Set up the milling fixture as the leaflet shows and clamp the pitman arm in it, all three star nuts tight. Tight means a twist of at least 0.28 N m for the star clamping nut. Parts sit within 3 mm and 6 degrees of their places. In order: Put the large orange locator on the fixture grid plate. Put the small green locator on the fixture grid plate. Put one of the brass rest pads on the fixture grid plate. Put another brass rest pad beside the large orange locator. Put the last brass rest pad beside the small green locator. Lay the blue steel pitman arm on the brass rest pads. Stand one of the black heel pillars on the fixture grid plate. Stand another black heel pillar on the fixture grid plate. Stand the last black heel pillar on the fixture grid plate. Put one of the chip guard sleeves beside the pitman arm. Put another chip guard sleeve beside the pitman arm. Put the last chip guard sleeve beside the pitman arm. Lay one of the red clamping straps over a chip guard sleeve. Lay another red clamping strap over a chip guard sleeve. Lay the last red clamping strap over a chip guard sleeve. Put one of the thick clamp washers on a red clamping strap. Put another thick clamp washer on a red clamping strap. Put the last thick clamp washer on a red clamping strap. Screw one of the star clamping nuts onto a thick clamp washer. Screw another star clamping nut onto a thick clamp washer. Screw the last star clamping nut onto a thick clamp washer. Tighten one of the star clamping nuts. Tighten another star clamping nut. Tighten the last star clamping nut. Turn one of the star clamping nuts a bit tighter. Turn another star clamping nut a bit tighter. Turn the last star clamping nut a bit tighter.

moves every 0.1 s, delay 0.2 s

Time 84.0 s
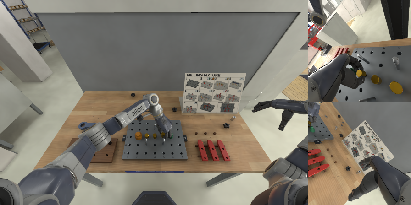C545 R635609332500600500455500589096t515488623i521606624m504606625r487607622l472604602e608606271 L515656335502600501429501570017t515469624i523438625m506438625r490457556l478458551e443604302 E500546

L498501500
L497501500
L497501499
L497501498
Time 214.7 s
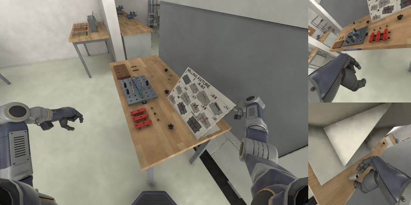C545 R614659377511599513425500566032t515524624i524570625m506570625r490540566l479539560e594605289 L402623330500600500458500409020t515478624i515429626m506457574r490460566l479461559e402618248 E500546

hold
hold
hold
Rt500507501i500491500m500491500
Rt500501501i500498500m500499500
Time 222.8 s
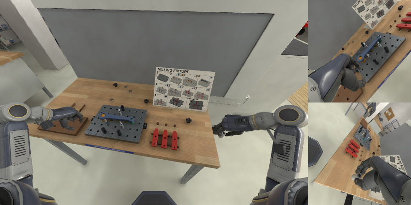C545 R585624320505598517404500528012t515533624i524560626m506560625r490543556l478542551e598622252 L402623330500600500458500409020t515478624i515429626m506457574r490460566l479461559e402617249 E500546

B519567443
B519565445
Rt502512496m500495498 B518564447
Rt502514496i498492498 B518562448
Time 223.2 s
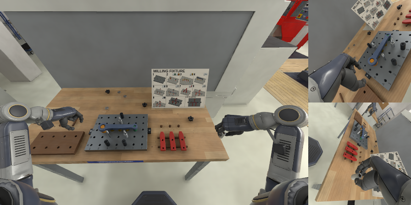C545 R585624320505598517404500528012t514533624i524560625m506560625r490543556l478542551e598622252 L402623330500600500458500409020t515478624i515429626m506457574r490460566l479461559e402617249 E500546

Rm500494498 B517559450
Ri498491497 B516556452
Rt502513496 B515553455
B514551457
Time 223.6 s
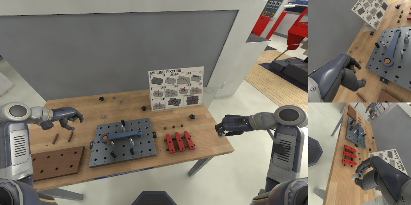C545 R586623320505598517404500528012t514533624i524560625m506560625r490543556l478542551e598622251 L402623330501600500458500409020t515478624i515429626m506457574r490460566l479461559e402617248 E500546

Rt502511496i499493497m500496498 B513548460
Rt502510497i499493498 B512544463
Ri499494498 B511541466
Rt502513496i498493498m500495498 B510537468
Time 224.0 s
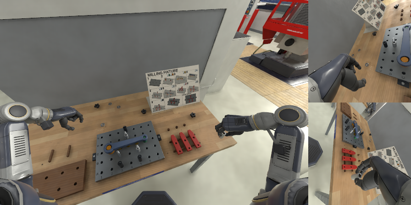C545 R586623320505598517404500528012t515533624i524560625m506560625r490543556l478542551e598622251 L402623330501600500458500409020t515478624i515429626m506457574r490460566l479461559e402617248 E500546

Rt502514496i498492497 B509533472
B508529476
B507526479
B506522482
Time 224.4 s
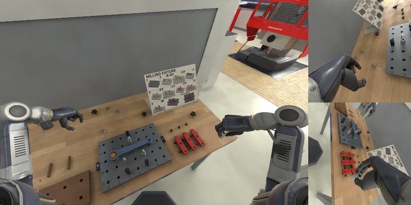C545 R586624320505598517404500528012t515533624i524560625m506560625r490543556l478542551e598622251 L402623330501600500458500409020t515478624i515429626m506457574r490460566l479461559e402617248 E500546

B504517485
B503512489
B502508493
hold
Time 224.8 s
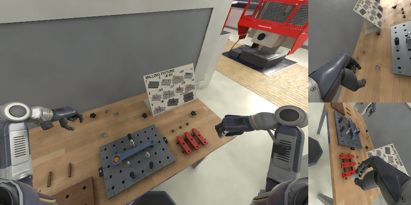C545 R586623319505598517404500528012t515533624i524560625m506560625r490543556l478542551e598622251 L402623330501600500458500409020t515478624i515429626m506457574r490460566l479461559e402617248 E500546

hold
hold
hold
hold
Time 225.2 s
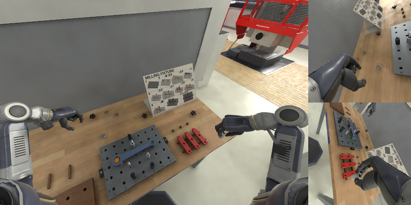C545 R585624320505598517404500528012t515533624i524560625m506560625r490543556l478542551e597622251 L402623330500600500458500409020t515478624i515429626m506457574r490460566l479461559e401618248 E500546

hold
R500501499 L500501499
R500506499e500506500 L500506499e500506500
R500514499e500515500 L500514499e500515500
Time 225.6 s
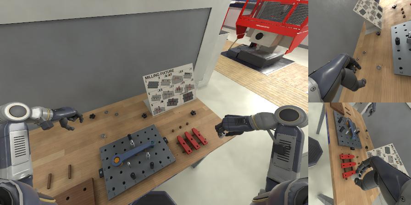C545 R585624320505598517404500528012t515533624i524560625m506560625r490543556l478542551e598622251 L402623330500600500458500409020t515478624i515429626m506457574r490460566l479461559e402618248 E500546

R500521499e500521500 L500521499e500521500
R500523499e499522500 L500522499e501522500
R500520499e500520500 L500520499e500520500
R500514499e503516502 L500514499e498516502
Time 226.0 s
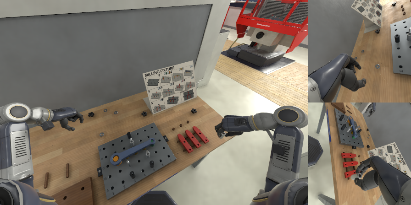C545 R585625320505598517404500528012t515533624i524560625m506560625r490543556l478542551e597622251 L402624330500600500458500409020t515478624i515429626m506457574r490460566l479461559e402618248 E500546

Re503508502
hold
hold
hold
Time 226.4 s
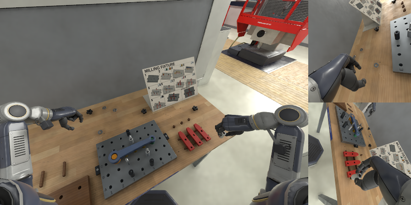C545 R585623320505598517404500528012t515533624i524560625m506560625r490543556l478542551e598622251 L402623330500600500458500409020t515478624i515429626m506457574r490460566l479461559e401617248 E500546

hold
R485494494500497500500e504497497
R468489490500494500500e509494494
R458491487500492500500e512492492
R452496486500491500500e513491492
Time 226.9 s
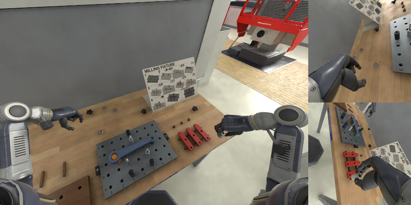C545 R581622318504598517403500525012t515533624i524560625m506560625r490543556l478542551e599620250 L402623330500600500458500409020t515478624i515429626m506457574r490460566l479461559e401618248 E500546

R450498487500491500500e515488496
R450499488500491501500e512490504
R449500487500491501500e503497512
R447500487500491501500e495502519
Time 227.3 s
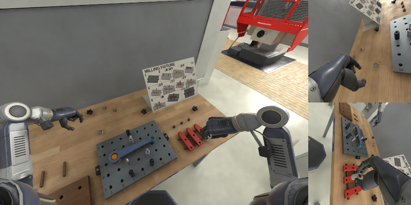C545 R560620313503598517401501512012t515533624i524560625m506560625r490543556l478542551e605616249 L402623330500600500458500409020t515478624i515429626m506457574r490460566l479461559e402618248 E500546

R446499487501491501500e493502525
R446498486501491501500e492500530
R448498486500491501500
R449498486500491501500
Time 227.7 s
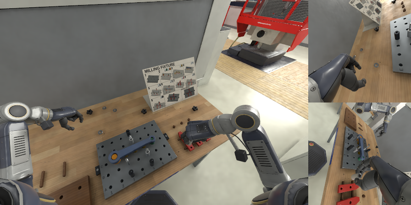C545 R537620307500598518400500499012t515533624i524560625m506560625r490543556l478542551e603616260 L402623330500600500458500409020t515478624i515429626m506457574r490460566l479461559e402617248 E500546

R449499486500491500500
R449499486500491500500
R448498487501491501500
R448497488501491501500e464495539
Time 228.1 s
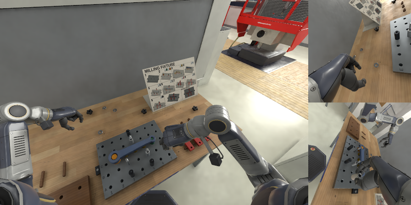C545 R514620301498599517401501485012t515533624i524560625m506560625r490543556l478542551e595614278 L402623330500600500458500409020t515478624i515429626m506457574r490460566l479461559e402617248 E500546

R449497489500491501500e461493537
R450498490500491501500e461489534
R454498489500492501500e463488528
R460499489500493501500
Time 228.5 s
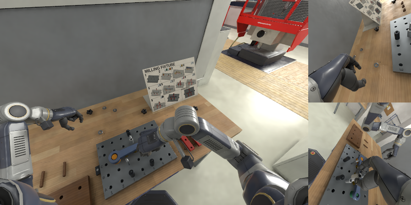C545 R491619295496599516404501471012t515533624i524560625m506560625r490543556l478542551e578610295 L402623330500600500458500409020t515478624i515429626m506457574r490460566l479461559e402617248 E500546

R470504492501494501500
R481509495501496501500
R491507498
hold
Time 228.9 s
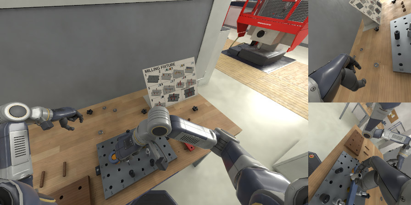C545 R475620291494599516408501461012t515533624i524560625m506560625r490543556l478542551e567607301 L402623330500600500458500409020t515478624i515429626m506457574r490460566l479461559e402618248 E500546

R501500499
hold
hold
hold
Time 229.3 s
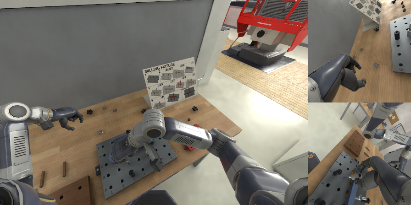C545 R473622291493598516408500461012t515533624i524560625m506560625r490543556l478542551e566608300 L402623330500600500458500409020t515478624i515429626m506457574r490460566l479461559e402618248 E500546

hold
hold
R502500499
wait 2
R501499499
hold
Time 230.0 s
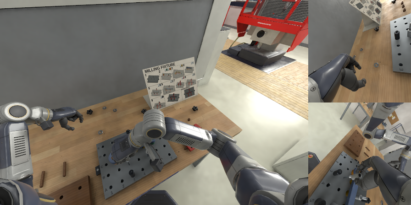C545 R474622291493598516408500461012t515533624i524560625m506560625r490543556l478542551e567608300 L402623330500600500458500409020t515478624i515429626m506457574r490460566l479461559e402618248 E500546

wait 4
R499499499498500501500
R498499499496500502500
R498500499
R499502499
R499502499
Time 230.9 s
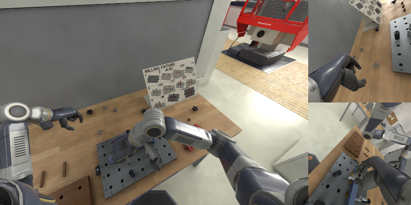C545 R473622291492599513408497461012t515533624i524560625m506560625r490543556l478542551e567609300 L402623330500600500458500409020t515478624i515429626m506457574r490460566l479461559e402618248 E500546

R499502499
R499503499
R500504499t501514496m500494498
R500504499
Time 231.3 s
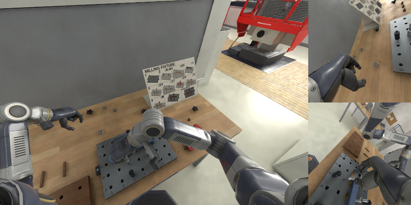C545 R472623291492599513408497461012t515533624i524560625m506560625r490543556l478542551e566609299 L402623330500600500458500409020t515478624i515429626m506457574r490460566l479461559e402618248 E500546

R500504499
R500505499
R500506498t502513496i499493498m500494497
hold
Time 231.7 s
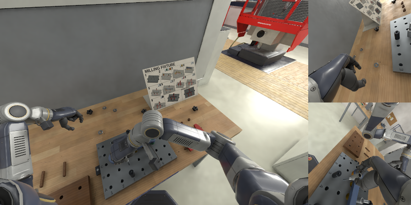C545 R471625291492599513408497461012t514533624i524560625m506560625r490543556l478542551e566610298 L402623330500600500458500409020t515478624i515429626m506457574r490460566l479461559e402618248 E500546

Rt502512496i499494498
hold
Rt502511497m500495498
Rt502513496
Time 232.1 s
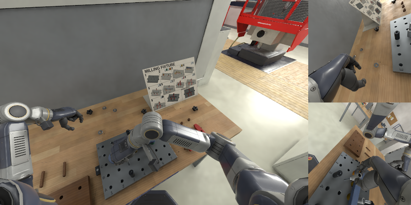C545 R471626291492599513408498461012t515532624i524560625m506559625r490543556l478542551e566611298 L402623330500600500458500409020t515478624i515429626m506457574r490460566l479461559e402618248 E500546

Rt502514496i499493498m499494498
Rt502515496
hold
R501502499t502513496m500495497
R501512499t502512497i498494498
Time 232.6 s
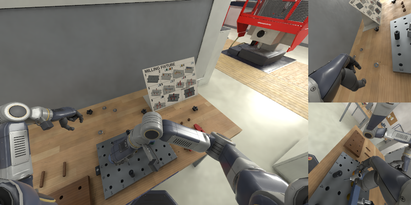C545 R471626291492599513408497461012t515532624i524559625m505559625r490543556l478542551e566611298 L402623330500600500458500409020t515478624i515429626m506457574r490460566l479461559e402618248 E500546

R501523499t502510497i499495498m500496498
R502528498
R503528498m500497499
R502524498t502512497e507508489
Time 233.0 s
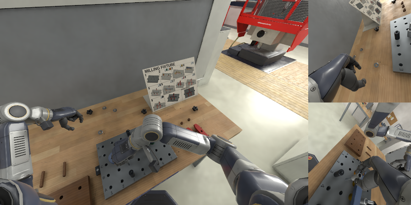C545 R471633291492599513408497461012t515532624i524559625m505559625r490543556l478542551e569615293 L402623330500600500458500409020t515478624i515429626m506457574r490460566l479461559e402618248 E500546

R500518498t502513496m500496498
R500510498
hold
R501500498i498495498
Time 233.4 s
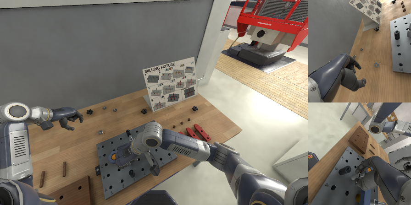C545 R471642291492599513408497461012t515532624i524559625m505559625r490543556l478542551e570617290 L402623330500600500458500409020t515478624i515429626m506457574r490460566l479461559e402618248 E500546

R501500498t503514496m500495498
Ri498494498
Rt503515495
Ri499493498
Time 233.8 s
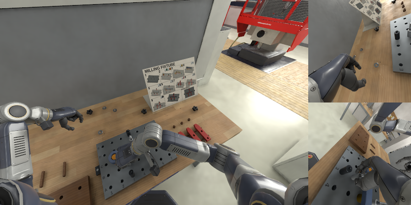C545 R471642291492599513408497461012t515532624i523559625m505559625r490543556l478542551e571618289 L402623330500600500458500409020t515478624i515429626m506457574r490460566l479461559e402618248 E500546

hold
Rt502511497i499495499m500496499
Rt500504499i499498499m500499499
R501499498t500499500i500501500m500501500
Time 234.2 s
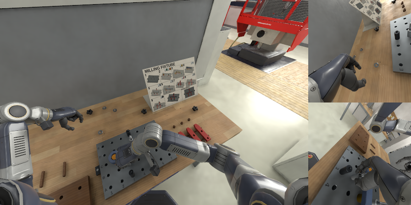C545 R471642291492599513408497461012t515532624i524559625m505559625r490543556l478542551e571618289 L402623330500600500458500409020t515478624i515429626m506457574r490460566l479461559e402618248 E500546

R501498499t500498500i500502500m500502500
R501497499t500497500i500504500m500503500
R501497499t500496500i500505500m500504500
R501496499t500493500i500508500m500508500r500498503l500499504
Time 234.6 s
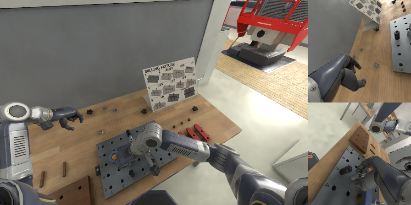C545 R471642291492599513408497461017t515529624i523562625m505561625r490543556l478542551e571617290 L402623330500600500458500409020t515478624i515429626m506457574r490460566l479461559e402618248 E500546

R502487499t501495500m501507500r500497504l500499503
R503476499m501505500r500499505l501498506
R505465501500499500500i500502500r500499503l500499503
R511460504l500500503
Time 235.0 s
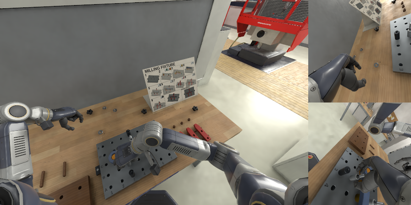C545 R472636291492599513408497461031t515523624i523569625m506569625r490541560l478540555e570615292 L402623330500600500458500409020t515478624i515429626m506457574r490460566l479461559e402618248 E500546

R526467510501499500500m500501500r500500502l500500502
R539480516501499500500r500500502
R545494519501498500500r500500502e534500486
R547504519r500500502l501500501e534504479
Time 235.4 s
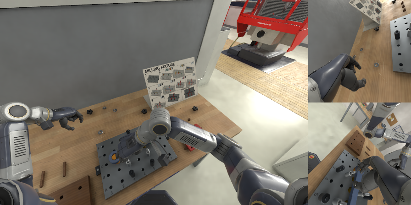C545 R482623296491599514409498459032t515523624i523570625m506570625r490540563l478540558e575611295 L402623330501600500458500409020t515478624i515429626m506457574r490460566l479461559e402618248 E500546

R547510519501499500500r500500502e532507473
R547513519501498499500r500500502
R548514518501498499500
R549514518l500499501
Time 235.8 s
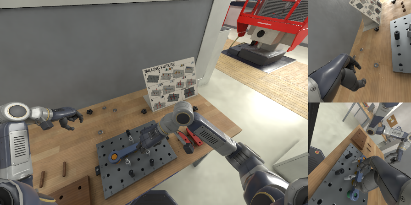C545 R502626305491598515410498457032t515523624i523570625m506571625r490540565l479540559e589613284 L402623330500600500458500409020t515478624i515429626m506457574r490460566l479461559e402618248 E500546

R549513518501499500500
R548513518501498499500
R547514517501498499500
R547514517e515496485
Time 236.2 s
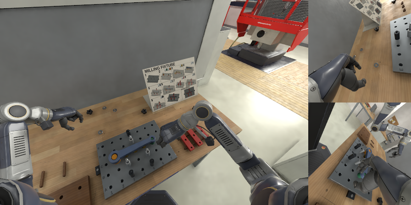C545 R523632313490598516411498455033t515523624i523570625m506571625r490540566l479539560e597616272 L402623330500600500458500409020t515478624i515429626m506457574r490460566l479461559e402618248 E500546

R544512517501499499500e514494488
R540512515502499499500e510494492
R529516510501499500500
R517518506
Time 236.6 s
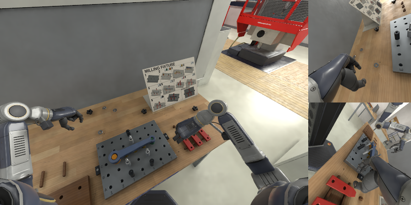C545 R542638321490598518412499453033t515523624i523570625m506571625r490540566l479539560e602614266 L402623330500600500458500409020t515478624i515429626m506457574r490460566l479461559e402618248 E500546

R507512502
R502504500
hold
hold
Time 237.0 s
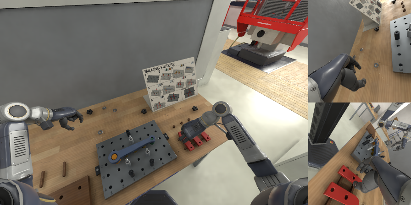C545 R546643323490598517412499453033t515523624i523570625m506571625r490540566l479539560e602615264 L402623330500600500458500409020t515478624i515429626m506457574r490460566l479461559e402618248 E500546

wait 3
R499500499
hold
hold
R500499499
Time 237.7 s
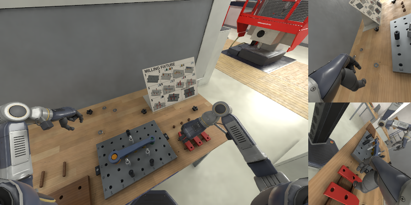C545 R546643323490598518412499453033t515523624i523570625m506571625r490540566l479539560e602615264 L402623330500600500458500409020t515478624i515429626m506457574r490460566l479461559e402618248 E500546

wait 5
R501505500501500500500t500496500i500504500m500504500
R501510500
R500512499501500500500
R500513498
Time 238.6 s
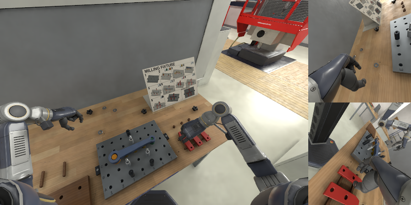C545 R546645323490598518412500453036t515521624i524572625m506573625r490540566l479539560e602616264 L402623330500600500458500409020t515478624i515429626m506457574r490460566l479461559e402618248 E500546

R500511498
R500508499
R500504500
hold
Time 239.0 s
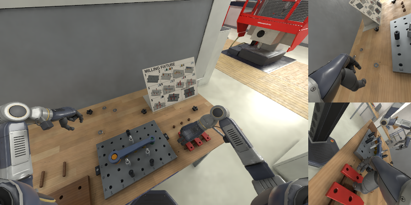C545 R546650323490598519412500453040t515519624i524574625m506575625r490540566l479539560e600617262 L402623330500600500458500409020t515478624i515429626m506457574r490460566l479461559e402618248 E500546

R500500499
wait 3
Rt500506500i500496500m500495500
hold
Rt500506500i500496500
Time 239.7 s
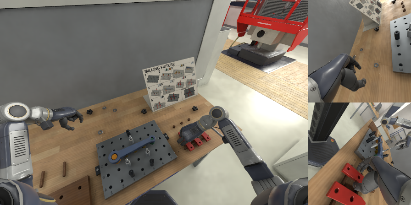C545 R546651323490598519412500453040t515519624i524574625m506575625r490540566l479539560e600618262 L402623330500600500458500409020t515478624i515429626m506457574r490460566l479461559e402618248 E500546

Rt500499500i500496500m500495500
Rt500499500i500496500
Ri500496500m500495500
Ri500496500m500495500
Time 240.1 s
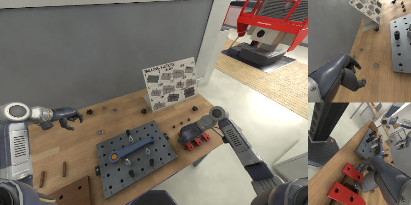C545 R546651323490598519412500453030t515523625i524569625m506568625r490540566l479539560e600618262 L402623330500600500458500409020t515478624i515429626m506457574r490460566l479461559e402618248 E500546

Ri500496500m501500500
Ri500496500m500501500
Rt500507499i500499500m500497499l500500499
Rt501515497i499495499m499493498r500500498l501501498
Rt502522494i499491497m499489496r500500497l501500497
Rt502522494i499490497r500500497l501501497
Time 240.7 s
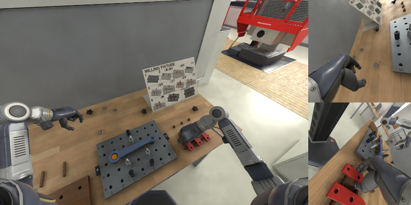C545 R546651323490598519412500453027t515523625i524565626m506565625r490540566l478539559e600618262 L402623330500600500458500409020t515478624i515429626m506457574r490460566l479461559e402618248 E500546

R500494499t502522494i498489497m500488496r500500497
R500486498r500500497l501500498
R492480495r500500497l500500498
R478478490i499489496r500500497l500500498e500497508
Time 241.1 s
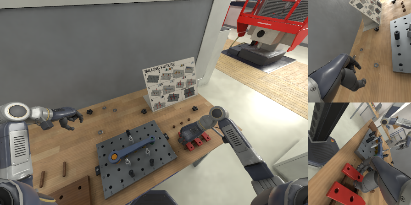C545 R546649323490598519412500453025t515525624i523564626m506564625r490540562l479540556e601617262 L402623330500600500458500409020t515478624i515429626m506457574r490460566l479461559e402617248 E500546

R466479484e497499510
R460480481r500501497l500501498
R457481480
R456481478
